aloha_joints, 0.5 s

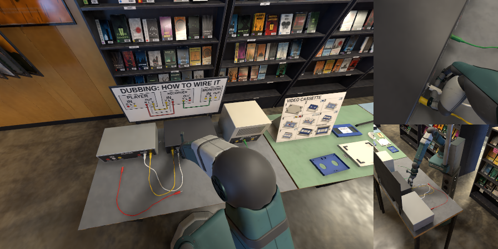R joints -82 39 110 13 121, 120 558 32, -44 61 -66, 65 -29 -70, 4, tips 17 33 106, 20 58 108, 6 45 63. Torso joints 665. Base. Head 57 51. Camera -19 237 750, 34 52 -78, 84 -54 0
[-1.426, 0.679, 1.915, 0.228, 2.103, 0.04, 0.017, 0.033, 0.106, 0.020, 0.058, 0.108, 0.006, 0.045, 0.063, 0.665, 0.000, 0.000, 0.000, 0.998, 0.899]

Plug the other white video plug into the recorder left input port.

[-1.432, 0.669, 1.955, 0.174, 2.134, 0.07, 0.018, 0.032, 0.106, 0.019, 0.062, 0.108, 0.006, 0.044, 0.070, 0.665, 0.000, 0.000, 0.000, 0.998, 0.899]
